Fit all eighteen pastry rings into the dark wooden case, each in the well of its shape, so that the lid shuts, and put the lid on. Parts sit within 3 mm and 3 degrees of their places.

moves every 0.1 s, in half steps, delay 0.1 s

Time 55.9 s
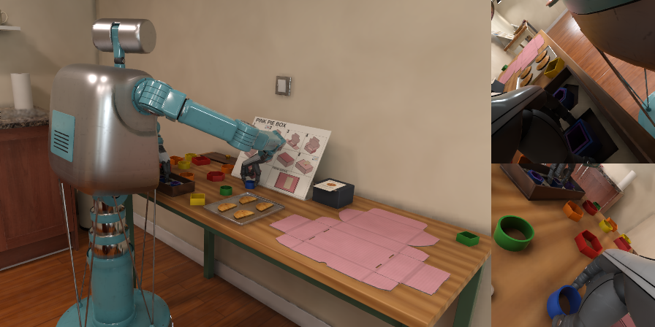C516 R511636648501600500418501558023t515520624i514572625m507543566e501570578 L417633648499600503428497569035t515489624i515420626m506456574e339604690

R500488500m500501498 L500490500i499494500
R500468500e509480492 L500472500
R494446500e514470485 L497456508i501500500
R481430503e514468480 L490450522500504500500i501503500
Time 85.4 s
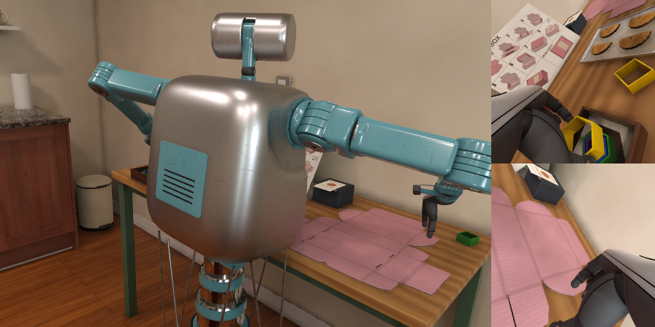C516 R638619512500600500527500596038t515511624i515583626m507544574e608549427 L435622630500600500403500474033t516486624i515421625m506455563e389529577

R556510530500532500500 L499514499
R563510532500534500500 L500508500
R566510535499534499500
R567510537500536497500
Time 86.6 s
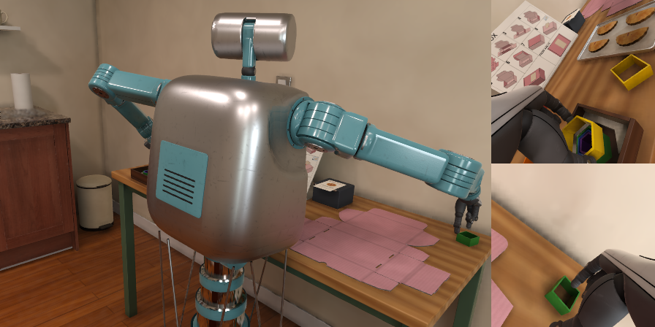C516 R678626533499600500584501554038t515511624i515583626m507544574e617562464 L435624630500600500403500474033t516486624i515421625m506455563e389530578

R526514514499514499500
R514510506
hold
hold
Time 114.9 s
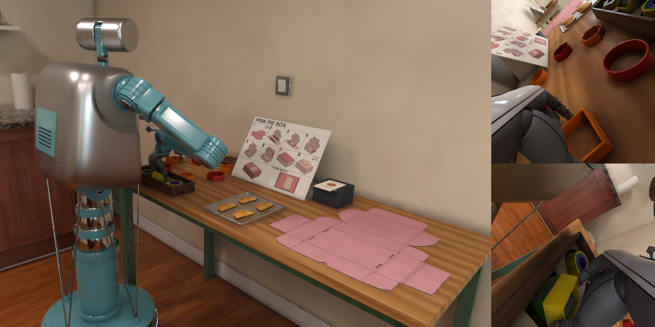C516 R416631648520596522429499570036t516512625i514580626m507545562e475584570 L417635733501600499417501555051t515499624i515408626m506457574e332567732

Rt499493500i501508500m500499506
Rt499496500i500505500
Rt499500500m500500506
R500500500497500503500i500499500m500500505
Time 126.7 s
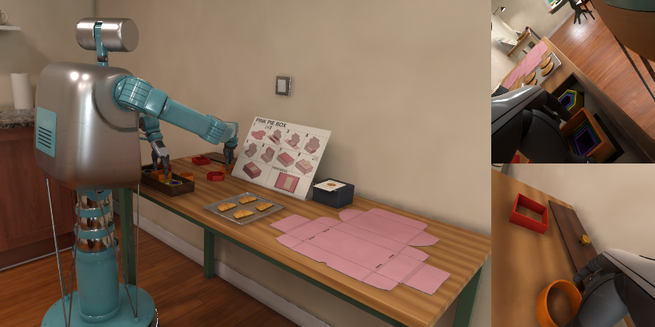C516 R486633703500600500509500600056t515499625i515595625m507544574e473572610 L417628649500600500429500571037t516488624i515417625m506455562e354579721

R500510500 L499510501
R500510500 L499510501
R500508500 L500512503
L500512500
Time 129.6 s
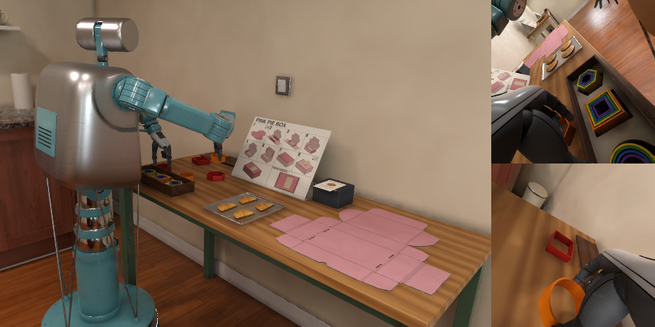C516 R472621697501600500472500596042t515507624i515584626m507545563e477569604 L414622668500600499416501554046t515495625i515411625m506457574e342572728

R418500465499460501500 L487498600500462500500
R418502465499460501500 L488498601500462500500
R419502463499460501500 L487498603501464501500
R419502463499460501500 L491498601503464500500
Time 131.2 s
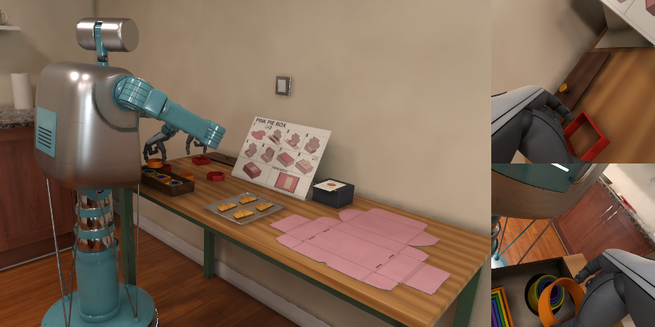C516 R403621668501600501404501526042t516507625i515584626m507545563e471577609 L448625730500600500413500451046t515495625i515411625m506457574e354571726

R471518488499500501500 L519524531
R486516494 L509516519
L504506507
hold
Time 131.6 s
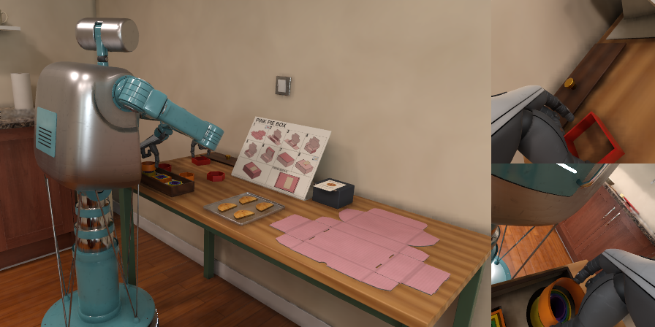C516 R399624666500600500404500526042t516507625i515584626m507545563e470578609 L450629734501600500415500447046t515495625i515411625m506457574e356572724

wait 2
L500502500t500504500i500496500
R501504501501500501500 L500504500t500508500i500492500
R500506503 L500506500
R500508503501500501500 L500508500
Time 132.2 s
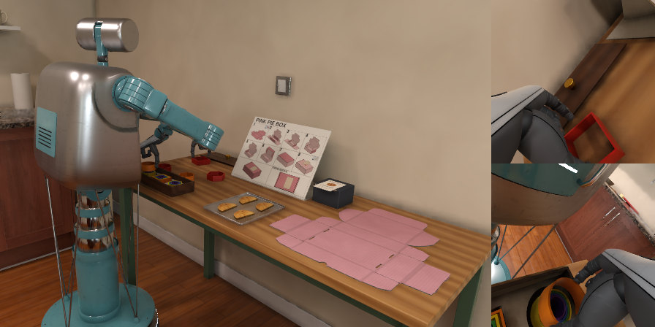C516 R399625666500600501403500526042t516507625i515584626m507545563e470579609 L450629734501600500415501448055t515501625i515405625m506457574e356572724

R500510500 L499510501
R501512499 L499512501
R500512500 L500512500
R500512500 L501512499
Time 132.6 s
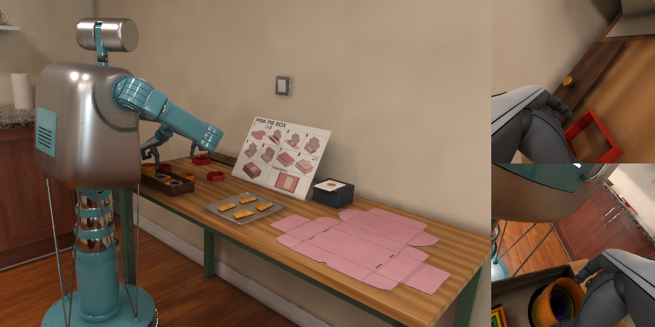C516 R399627666499600501403499526042t516507625i515584626m507545563e469580608 L450631734501600500415501448058t515503625i515403625m506457574e357573724

R499512501 L501512499
R499512501 L500510500
R499510501 L500510500
R500510500 L500510500
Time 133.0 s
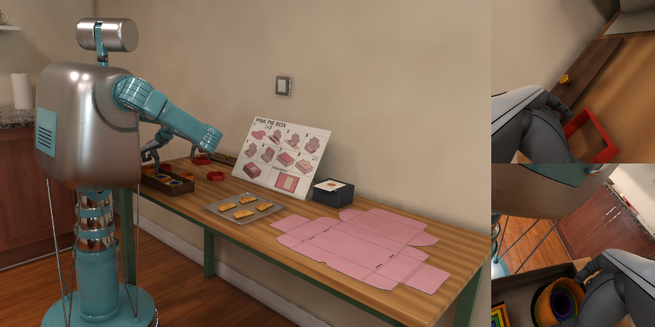C516 R399629666499600501403499526042t516507625i515584626m507545563e469581608 L450633734501600500415501448058t515503625i515403625m506457574e357574723

R500512500 L500510500
R500512500
R499512499 L500502500
R499510499t500514499
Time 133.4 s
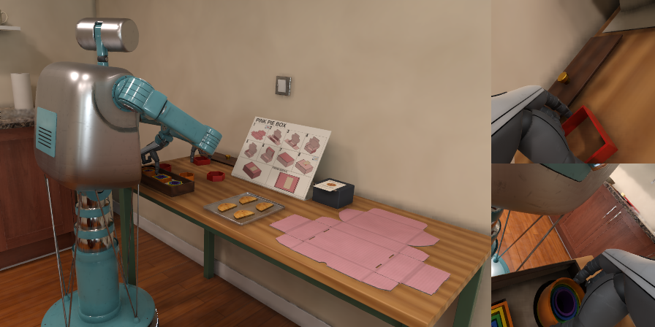C516 R399632667499600501403499526042t516507625i515584626m507545563e468582607 L450635734501600500415501448058t515503625i515403625m506457574e357575722

R500510500
hold
hold
hold
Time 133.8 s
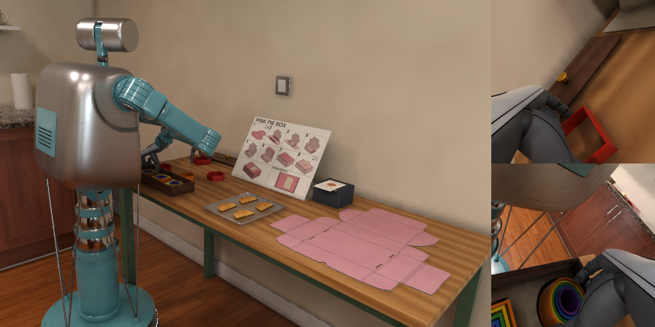C516 R399633666499600501403499526042t515507624i515584626m507545563e468582607 L450635734501600500415501448058t515503625i515403625m506457574e357575722

Rt500509500i500492500 Lt500497500i500504500
Rt500502500i500498500 Lt500491500i500510500
Rt500499500i500501500 Lt500489500i500512500
Rt500498500i500501500 Lt500489500i500512500
Rt500498500i500502500 Lt500498500i500501500
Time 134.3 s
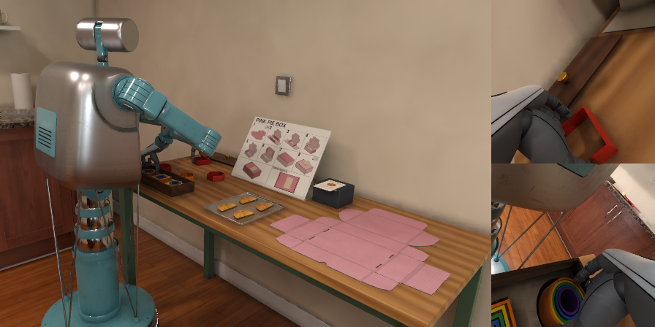C516 R399633667499600501403499526045t515505624i515586626m507545563e468582607 L450635734501600500415501448044t515495625i515413625m506457574e357575722

Rt500498500i500502500 Lt500496500i501505500m500500499
Rt500497500i500503500 Lt500491500i501511500m500500497
Rt500498500i500504500m500499504 Lt500487500i501514500
Rm500499506 Lm500500497
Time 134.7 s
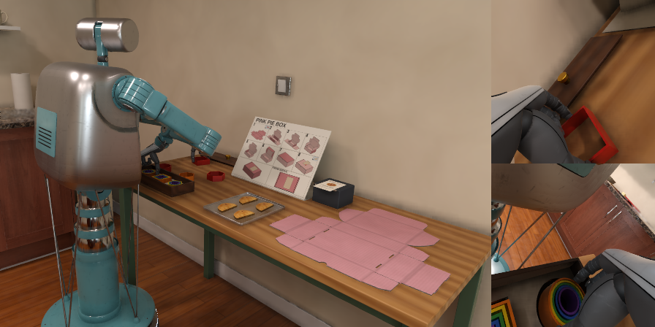C516 R399633667499600501403499526049t515503624i515588626m507545563e468582607 L450635734501600500415501448044t515495625i515414625m506457572e357575722

Rm500500506 Lt501486499i501514499m500500497
Rm500500506 L500494500m500500497
Rm500500505 L500474500500502500500m500500497
Rm500500504 L499452499500508500500
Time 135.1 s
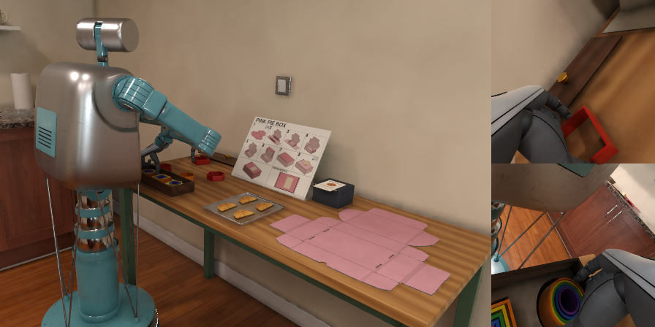C516 R399633667499600501403499526050t515503624i515591626m507544571e468582607 L450634734501600500415501448044t515495624i516415625m506457568e357575723

L494436490501522501500m500500497
L490438474500532500500
L482460449500538500500m500500497
R500494500 L473486428499540501500e471490515
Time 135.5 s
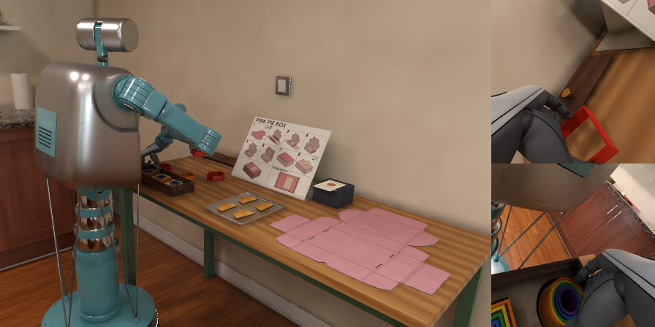C516 R399633667499600501403499526050t515503624i515591626m507544574e468582607 L448622729501600501406501466044t516495624i516415625m506457565e352569727

R500478500 L468498419499538501500e472494511
R504460496 L470500417499538501500t501485500i500513499m500499499
R516448488 L470500417499540501500
R534450478 L470500417500540500500
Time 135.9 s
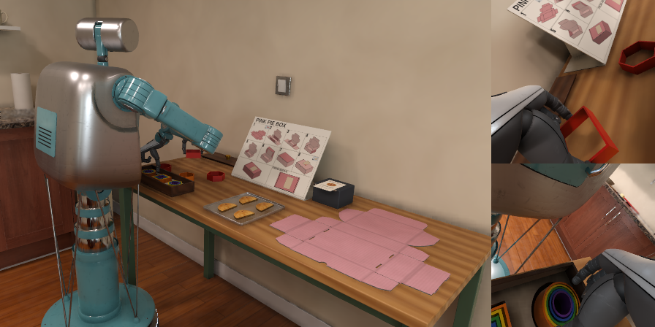C516 R400626665499600502403499526050t515502624i515591626m507544574e470579607 L441621712501600500400501494044t516494624i515415625m506456563e347569729

R560470463 L468500419500538500500
R580488448500498500500 L470502417499538501500
R590496442 L468500416499540501500
R590498442499496499500 L470500417499540501500
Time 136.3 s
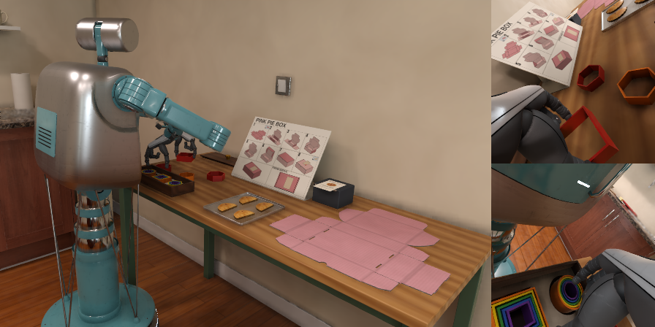C516 R413622657499600502403499526050t515502624i515591626m507544574e476576597 L435621696501600500402501519044t516494624i515415625m506456563e345569729

R587500441499496499500 L468500419499538501500e506496500
R587500441 L470500417499538501500
R587500441497496500500 L471498419500538500500
R588500443e514466426 L469498420500540500500
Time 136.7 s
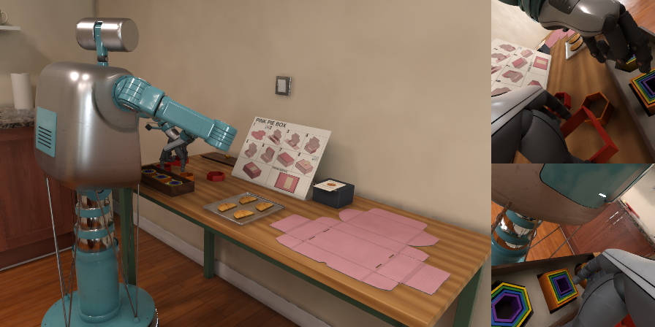C516 R432622645500600502403499524050t515502624i515591626m507544574e483571579 L429621679501600500411500546044t516494624i515415625m506456563e346569729

R590500444499496499500e510464430 L468500419499540501500
R583500458 L470500417499536501500
R562502501500498500500 L469500420500526500500
R533504546499496499500 L473500428500514500500
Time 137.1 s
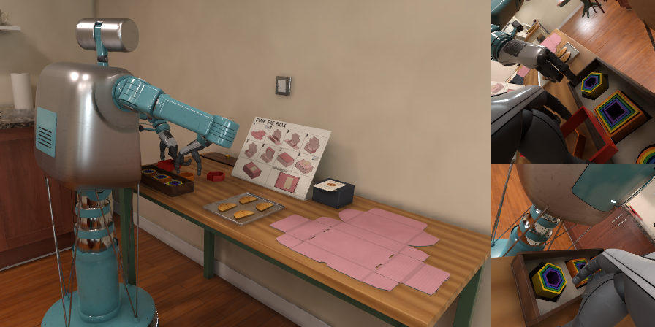C516 R449621635500600501402500521050t515502624i515591626m507544574e484564564 L422621662501600500426500568044t516494624i515415625m506456563e350571727

R495506579499496499500 L477504438499506501500t500486500m500499500
R469506592499496499500 L479506449
R459506592 L485514465
R461506585 L493518480
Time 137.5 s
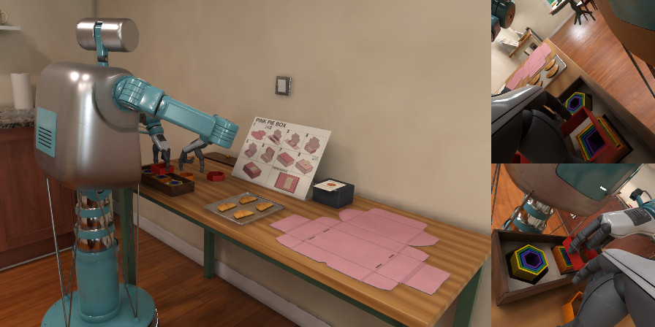C516 R447623653500600500402500518050t515502624i515591626m507544574e483569583 L417623649500600500430500571044t516494624i515415625m506455563e355576723

R467512572501498499500e481508575 L498514491
R476520554
R487528530
R495530510500500500500
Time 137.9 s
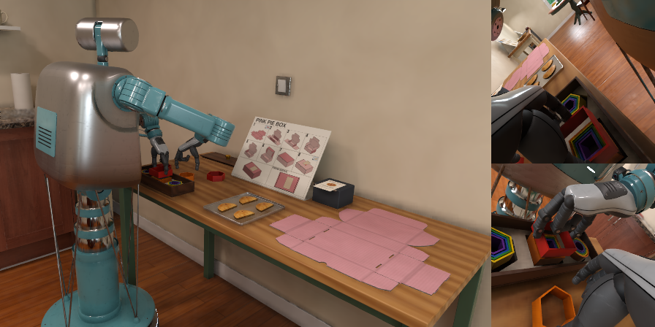C516 R442627665500600500401500517050t515502624i515591626m507544574e479571596 L416624648500600500430500571044t516494624i515415625m506455563e355577722

R499518501
R500506500
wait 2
R500502500t500497500i500503500
R500506500 L500502500
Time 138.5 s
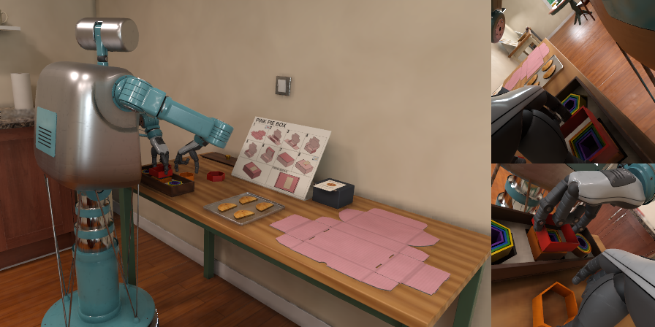C516 R442629665500600500401500517050t515502624i515591626m507544574e479572596 L417624648500600500430500571044t516494624i515415625m506455563e355577722

R500510500 L500504500500502500500
R500512500500502500500 L500506500
R500510500 L500508500t499486500i502514500
R500510500 L500510500
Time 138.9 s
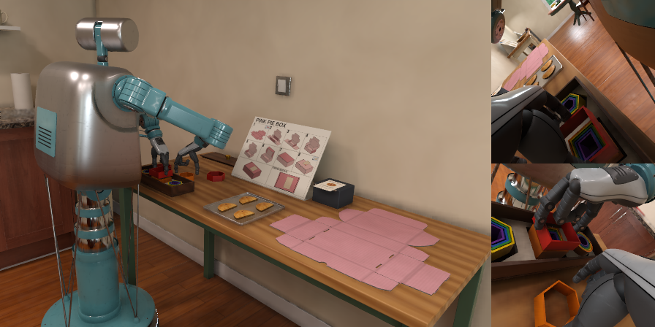C516 R442631665500600500402500518054t515500624i515594626m507544574e478573596 L417625648500600500430500572044t516494624i515415625m506455563e355577722

R500510500 L500512500
R500510500 L500512500
R500510500 L500510500
R500510500 L500510500
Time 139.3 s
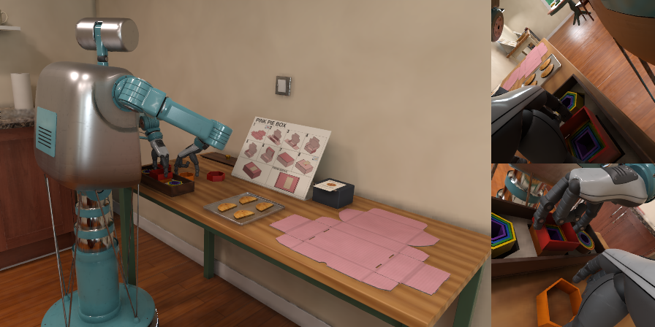C516 R442633665500600500402500518054t515500624i515594626m507544574e478574596 L417628648500600500430500572044t514494625i516415626m506455563e354579721

R500510500 L500512500
R500508500 L500512500t502486500
L500510500
R500502500 L500510500
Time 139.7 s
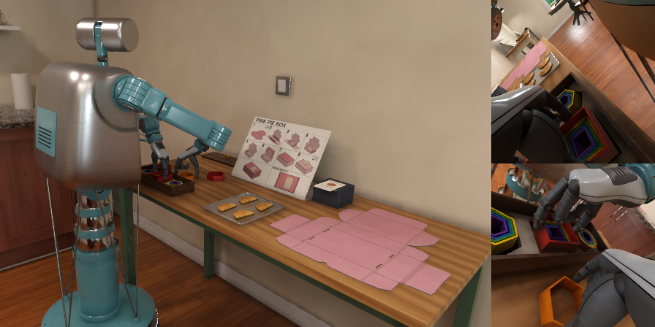C516 R442635665500600500402500518054t515500624i515594626m507544574e477575596 L417630648500600500430500572045t514494625i516415626m506455563e354580721

L500510500
L500510500
L500510500
L500510500
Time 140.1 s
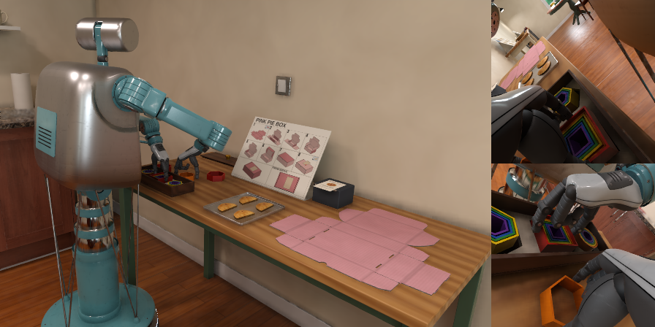C516 R442635665500600500402500518054t515500624i515594626m507544574e477575596 L417632648500600500430500572045t515494625i516415626m506455563e353581720

hold
hold
hold
L500500500500498500500t502485500i500513499
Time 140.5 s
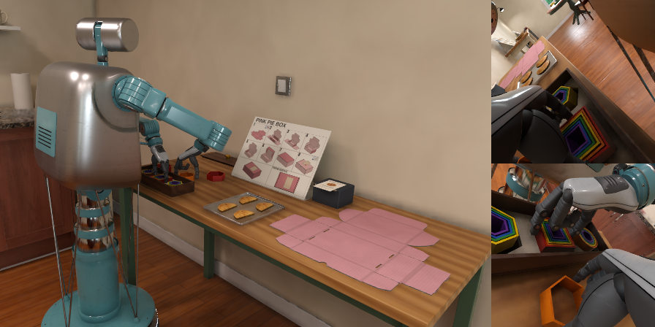C516 R442635665500600500402500518054t515500624i515594626m507544574e477575596 L417633648500600500430501572045t515494625i516415626m506455563e353581720

L500498500500494500500
hold
hold
hold
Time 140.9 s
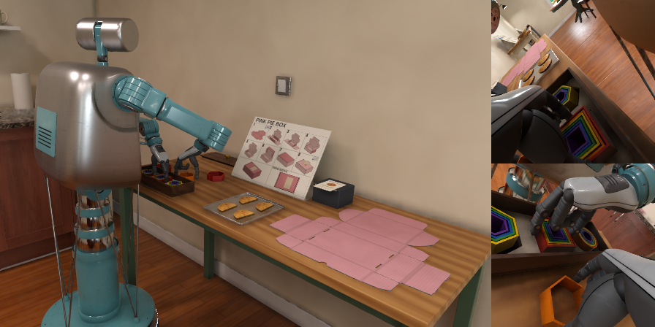C516 R442635665500600500402500518054t515500624i515594626m507544574e477575596 L417633648500600500428500570044t516494625i515414625m506455563e353581720

Rt500504500i500497500 Lt500491500i500509500
Rt500509500i500492500 Lt500498500i500502500
Rt500512500i500489500 Lt500501500i500499500
Rt500511500i500489500 Lt500501500i500499500
Rt500501500i500498500 Lt500502500i500498500
